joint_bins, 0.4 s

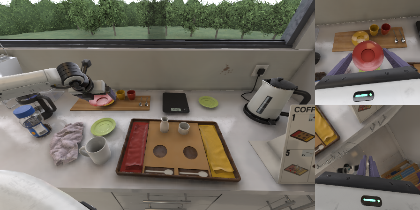R joints 67 77 -57 140 86 -99 78, 326 -302 148, 14 -5 -99, -31 -95 0, 10. L joints 94 89 -97 113 -124 68 -117, 490 528 150, 52 32 -79, 52 -85 -1, 121. Torso joints 398. Base. Head 26 39. Camera 147 37 528, 70 34 -63, 44 -90 0

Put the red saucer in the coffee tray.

128 128 128 128 128 128 128 20 125 115 135 167 120 156 165 229 128 128 128 128 128 128
